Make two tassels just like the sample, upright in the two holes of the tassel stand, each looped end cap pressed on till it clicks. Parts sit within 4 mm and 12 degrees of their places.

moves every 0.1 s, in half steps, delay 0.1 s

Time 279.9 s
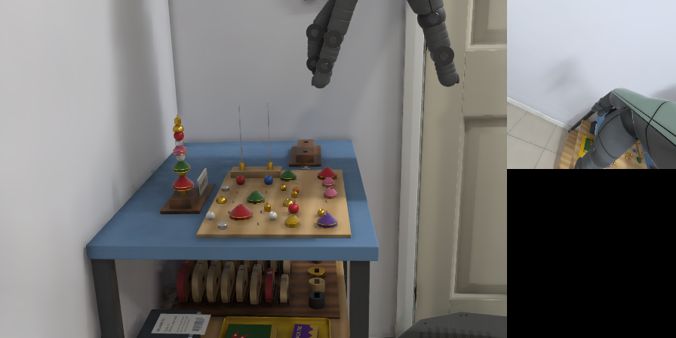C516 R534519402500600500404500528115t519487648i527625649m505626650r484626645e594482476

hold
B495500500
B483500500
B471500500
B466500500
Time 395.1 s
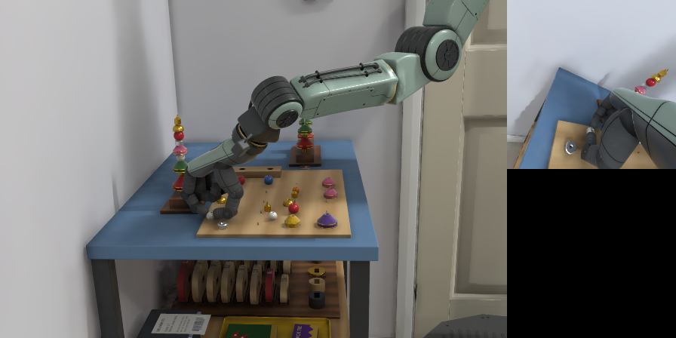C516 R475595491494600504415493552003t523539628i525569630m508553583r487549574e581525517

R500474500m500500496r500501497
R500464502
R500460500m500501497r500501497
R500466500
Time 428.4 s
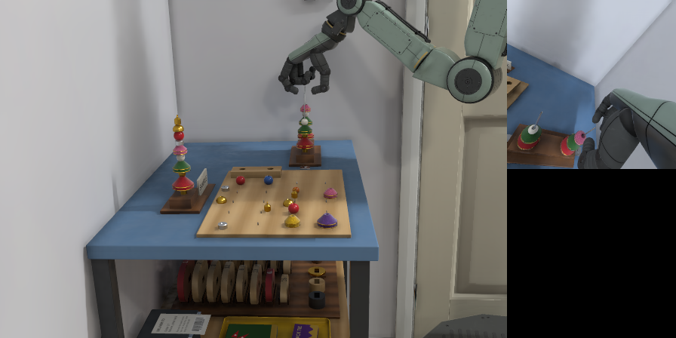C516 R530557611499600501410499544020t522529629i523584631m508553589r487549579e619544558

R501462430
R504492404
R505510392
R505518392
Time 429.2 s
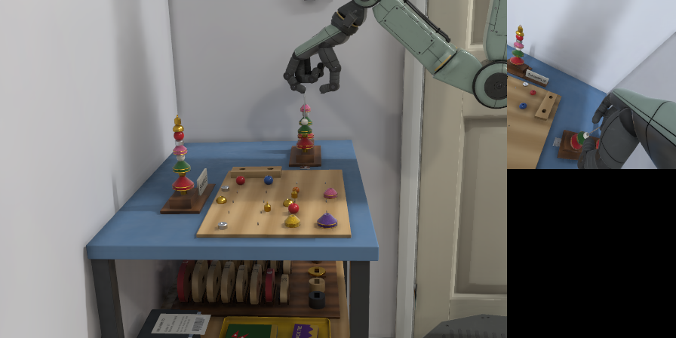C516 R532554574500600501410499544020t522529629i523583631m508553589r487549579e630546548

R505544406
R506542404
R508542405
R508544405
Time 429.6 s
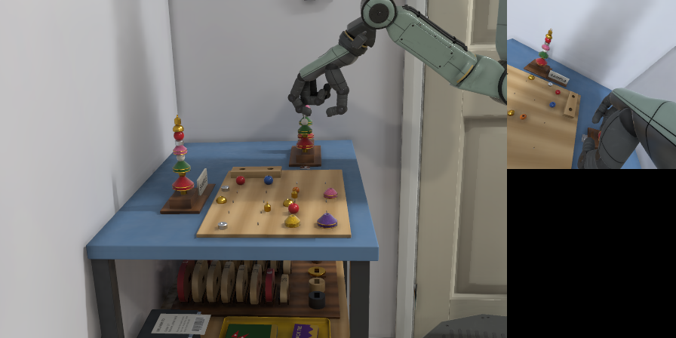C516 R533563556500600501410499544020t522529629i523583631m508553589r487549579e639546547

R506546404
R504546404
R504548402
R503548406
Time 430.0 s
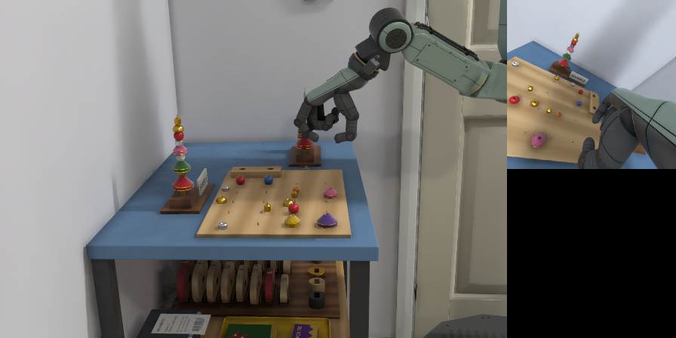C516 R535574532499600501410499544020t522529629i523583631m508553589r487549579e640546548

R502550426
R503550449
R503544474
R501536490
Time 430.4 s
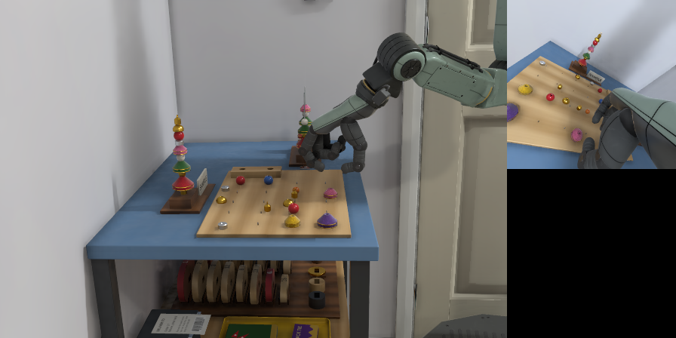C516 R536585515499600501410499544020t522529629i523583631m508553589r487549579e637546548

R500520498
hold
R500500502
hold
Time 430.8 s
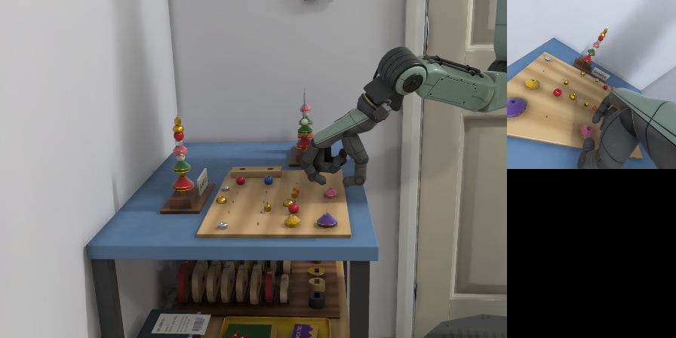C516 R536590514500600500410499544020t522529629i523583631m508553589r487549579e638546548

hold
R494506500
R489512501
R491514502
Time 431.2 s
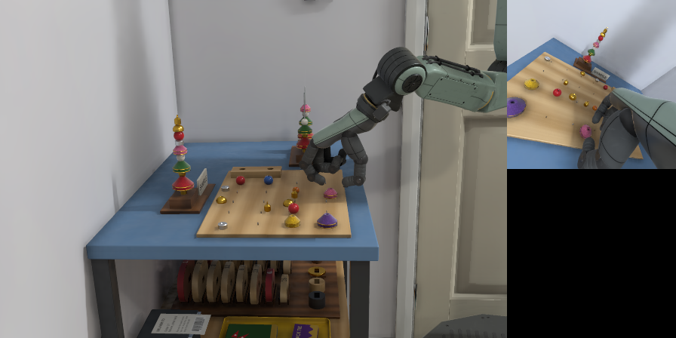C516 R535590514499600500410499544020t522529629i523583631m508553589r487549579e638546548

R496512501
R498510501
R498510501
R500510500
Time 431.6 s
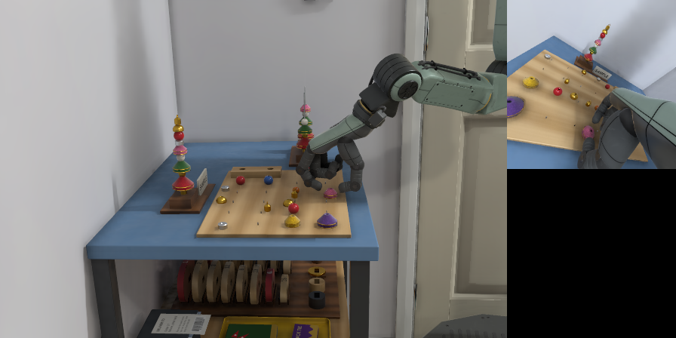C516 R534593514500600500410500544020t522529629i523583631m508553589r487549579e637546548

R500508500
R500506500
hold
hold
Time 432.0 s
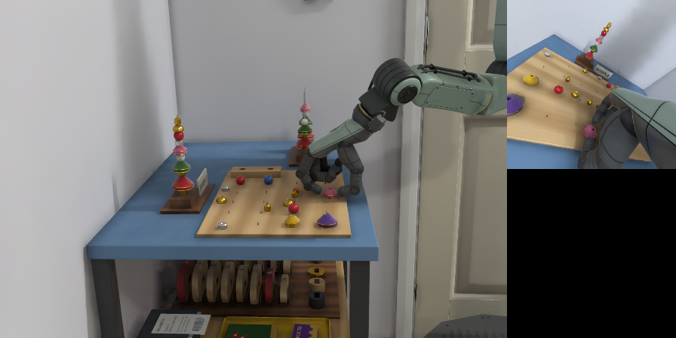C516 R534595514500600500410500544020t522529629i523583631m508553589r487549579e637546548

Rt500502500i500498500
Rt500505500i501495500
Ri501495500
Rt500504500i501495500
Ri500495500
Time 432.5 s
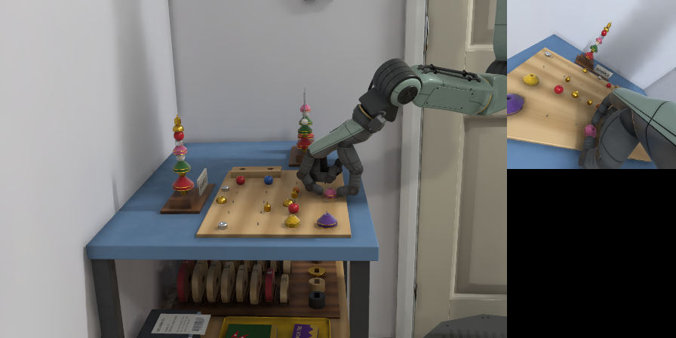C516 R534595514499600500410499544014t522533629i523578631m508553589r487549579e637546548

Rt500502500i500495500
Rt500498499i500499499
Rt500501499i500498498m500499498r500500498
R500500500i500497498m500500496r500500496
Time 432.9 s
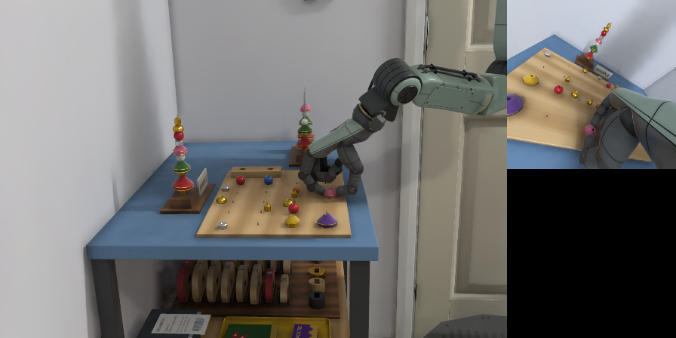C516 R534595514499600500410499544011t522534629i523575631m508553589r487549579e637546548

R500494500t500503499i500496499m500500496
R500486500t500503499i501495499m500500496r500500497
R500472500t500504498m500500496r500500497
R502462500m500500496r500500497
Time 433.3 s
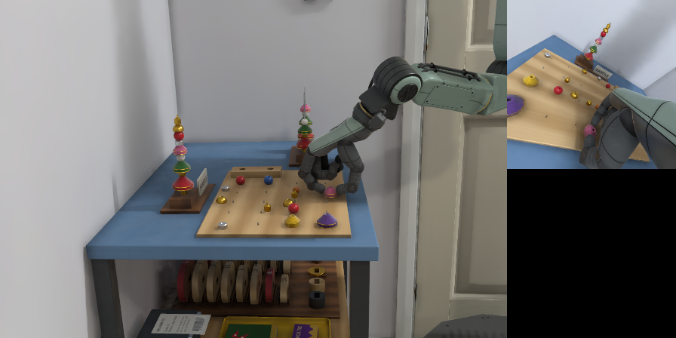C516 R534594514499600500410499544011t522534629i524575631m508553585r487549575e637546548

R500462500t500503498m500500496r500500497
R500468500t500502499m500500496r500501497
R498480500i501496498m500501497
Rt500501499m500501500r500501499
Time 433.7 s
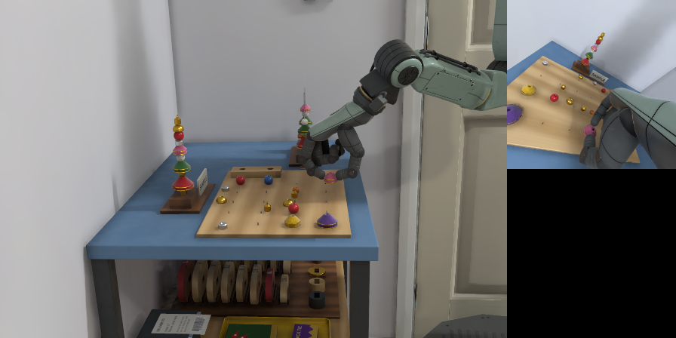C516 R534586514499600500410499544010t523535629i524575631m508553579r487549572e636546547

R500500500i500496498m500500502r500501501
Rm500499503r500500502
hold
hold
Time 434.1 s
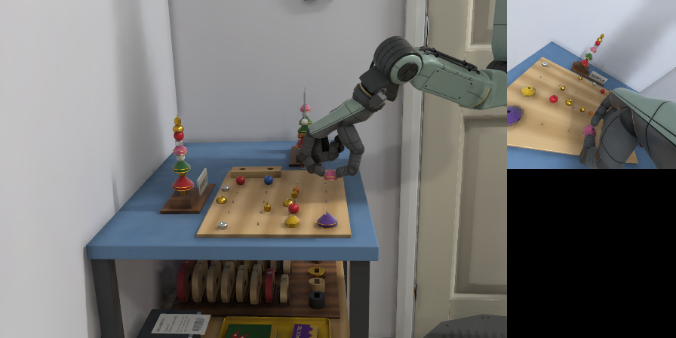C516 R534585514499600500410499544011t523535629i524575631m508553580r487550572e636546547

R498492516
R497482534
R497472559
R498462580
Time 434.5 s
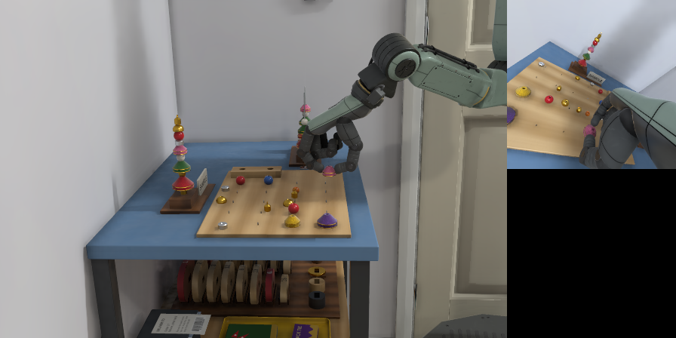C516 R534583518500600500410500544010t523535629i524575631m508553581r487550572e637546547

R495452592
R495448594
R495450594t499502499
R495452594i501495498m500500499r500500499
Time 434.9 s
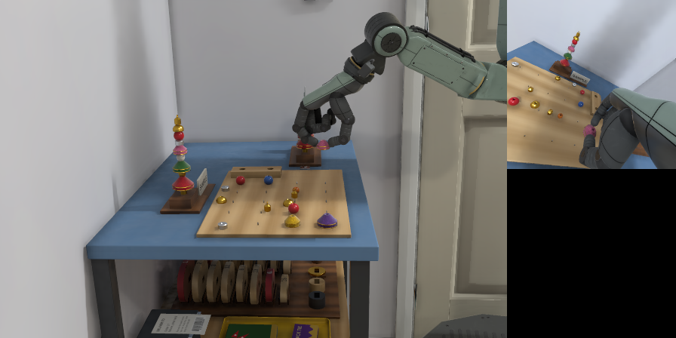C516 R533575535499600499410500544010t523535629i524575631m508553581r487550572e640546548

R493452593t499503498m500501498r500501498
R494452596t500503498m500501497r500501497
R494452596
R494450596m500500498r500501498
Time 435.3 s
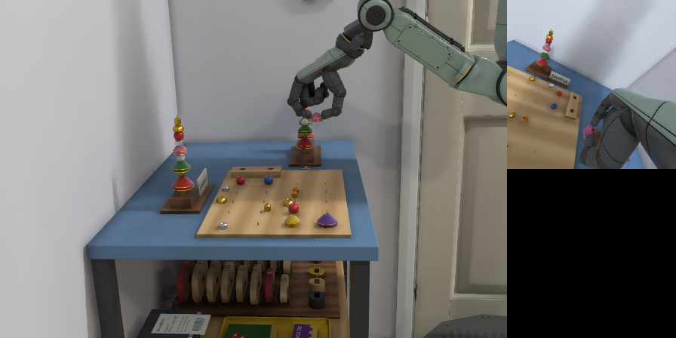C516 R531563558499600499410500544011t522535629i524575631m508553579r487551570e636546547

R495452592
R497456586
R496466571
R494480554
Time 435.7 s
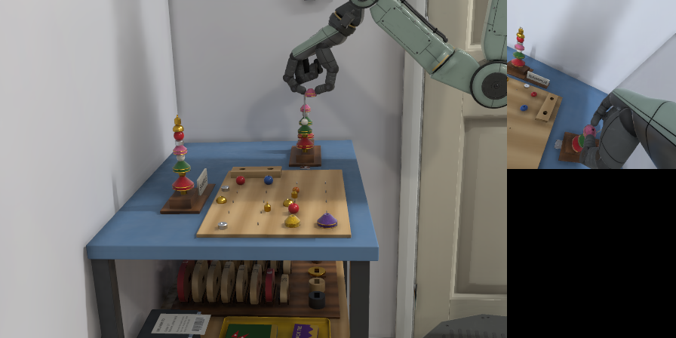C516 R530552578499600499410500544011t522535629i524575631m508553577r487552569e626545550

R496490540
R498496532
R497500518
Rt500502499i501496498
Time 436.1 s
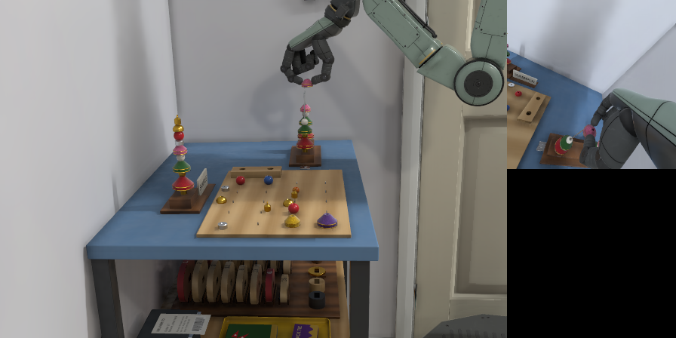C516 R530549588499600500410500544011t522535629i524575631m508553577r487552569e621544553

Rt500501499m500500501r500499501
Rm500500503r500499503
Rt499501499r500499503
R499500496m500499503r500499503
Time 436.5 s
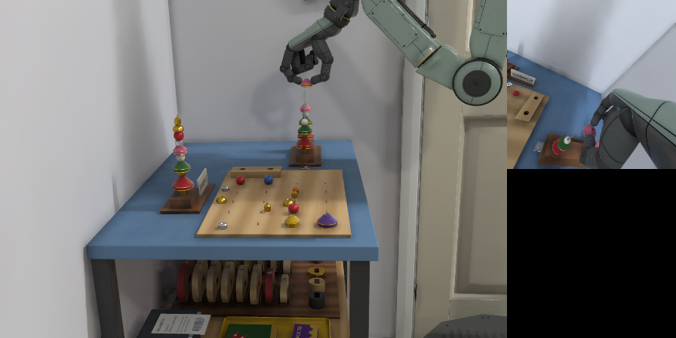C516 R529549589499600500410499544011t523535629i524575631m508553578r487551570e620544553

R496502491
R495504488
R494504490
R496502493
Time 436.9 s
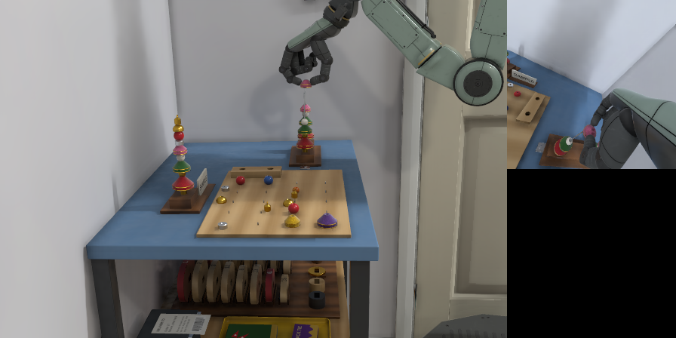C516 R529550587500600500410499544010t522534629i524575631m508552581r487550573e621545553

R498502493
R497502495
R497502495
R499502498
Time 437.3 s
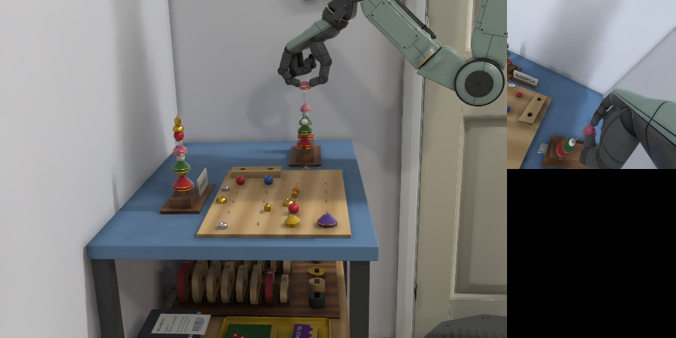C516 R528550586500600500410500544010t522534629i524575631m508552581r487550573e621545552

R500504500
R501506502
R500506500
R500504500
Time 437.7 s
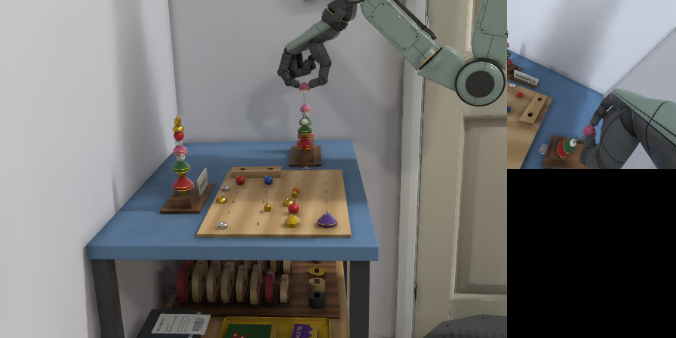C516 R528551586499600500410499544010t522534629i524575631m508552581r487550573e621545552

R500504500
R500506500
R500508500
R500508500
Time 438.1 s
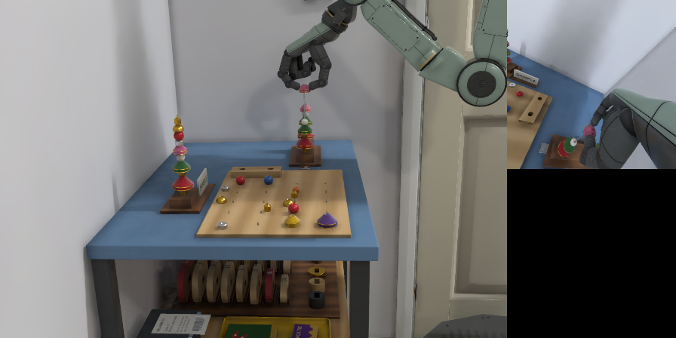C516 R528552586500600500410499544010t522534629i524575631m508552581r487550573e622545552

R500506502
R500504502
R500502500
hold
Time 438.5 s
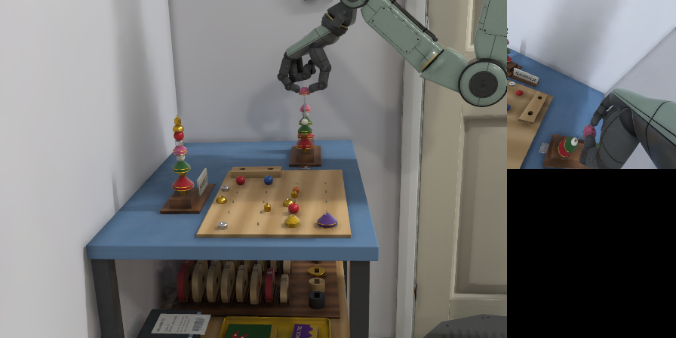C516 R528554586500600500410499544010t522534629i524575631m508552581r487550573e623545552

hold
R500510498
R500522498
R500536498
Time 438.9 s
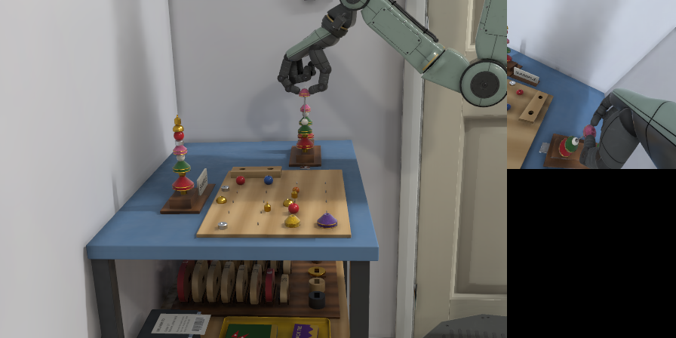C516 R528555586500600500410500544010t522534629i524575631m508552581r487550573e623545551

R500544500
R500544502
R501542502t500501499i500498499m500500501
R500530502i500499500m500500501
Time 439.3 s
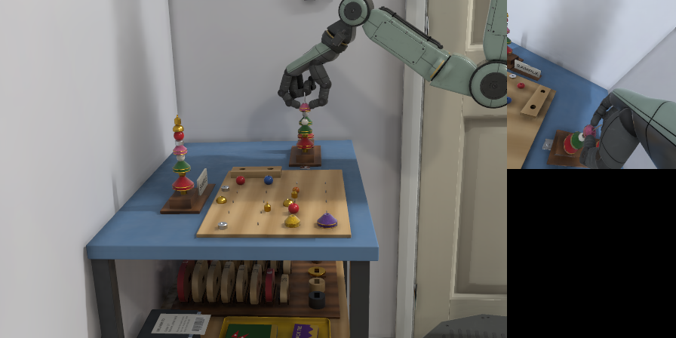C516 R528565586500600500410500544010t522534629i524575631m508552581r487550573e628545550

R500518500t500499500i500501500m500500499
R500510500m500500499
R500504500t500498501i500501500
Rt500496500i499505500m500500503r500499503
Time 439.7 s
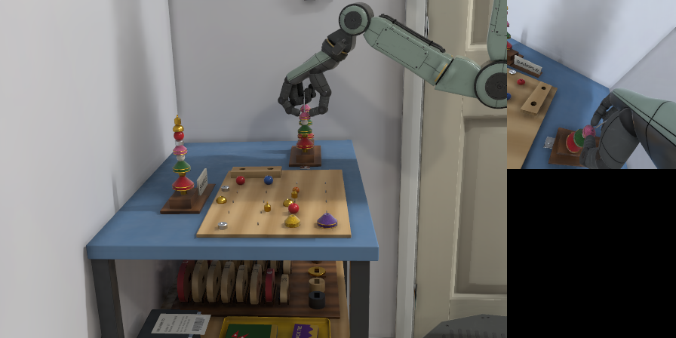C516 R528568586500600500410500544011t522534629i524575631m508552581r487550573e630546549

Rt500493501i499508500m500500506r500499505
Rt500496499i499507499m500500506r500499505
Rt500499499m499500505r500500504
R500498500
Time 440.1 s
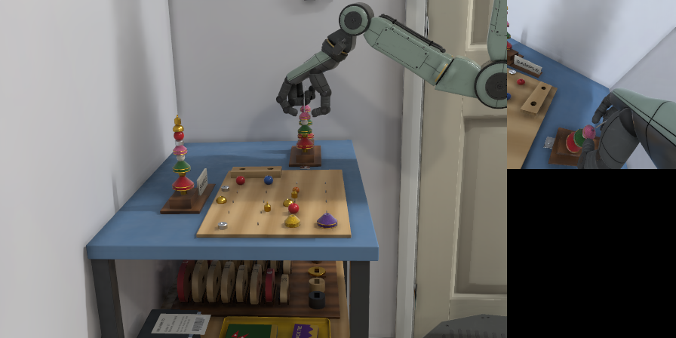C516 R528568586499600500410499544021t522528629i523583630m508552587r487548578e630546549

R500484500
R500464498
R500440498
R499426498500502500500m500500501
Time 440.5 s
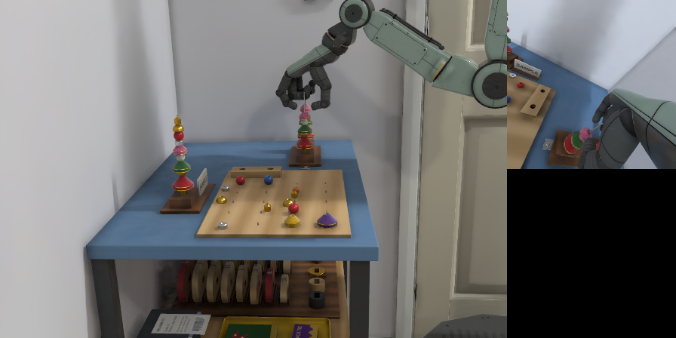C516 R528563586499600500410499544020t522529629i523584630m507552589r487549579e629546549

R487432484500508500500
R472454466500516500500t500502500i500499500
R458494448502524499500t500505500i500495500
R447528433502530499500
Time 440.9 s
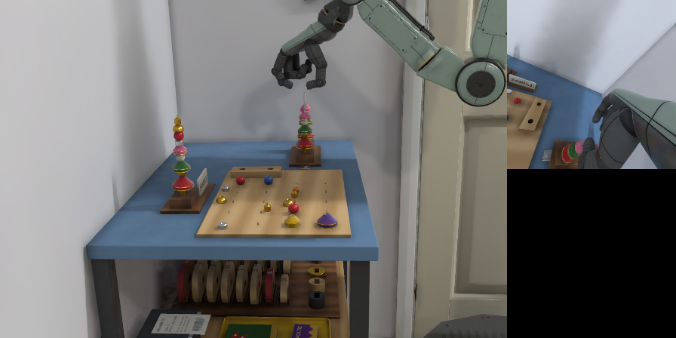C516 R524551581499600501415498552019t522530629i523583630m507552590r487549579e620545551

R442542427502534500500t500502500i500499500
R440542429501534502500i500499499m500500499r500500499
R440544429501534502500t500497500i500499500m500501500r500500501
R440544427501536502500t500501500
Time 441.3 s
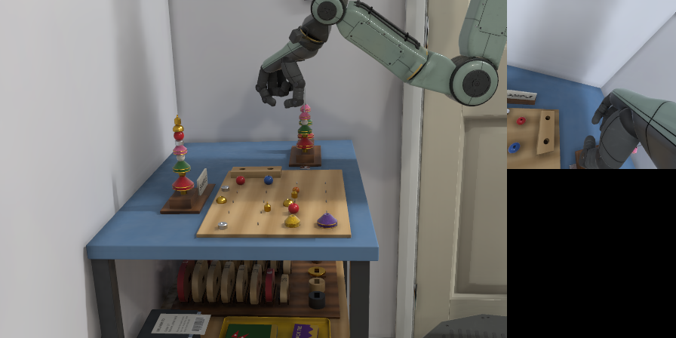C516 R513559567499600503429498570014t522533629i523580630m507552590r487549579e613543547

R438544426503536503500i500499500m501500500r500499500
R440544427503534503500t500501500i500499500r500499500
R445542432501532502500
R447540439500530502500t500502499i500497499m500500499r500500499
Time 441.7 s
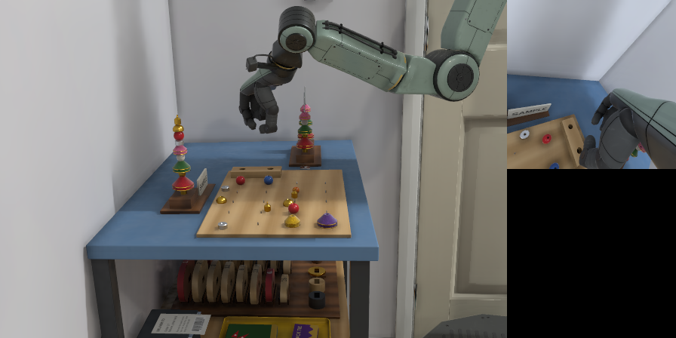C516 R498570549499600506453495588014t522533629i523579630m508552589r487548580e599539539

R453534443500526502500t500501500i500499500m499500500r500501500
R458530446501524502500i500500501
R460526448501524502500i500501501r500500501
R464530456500520502500m500500501
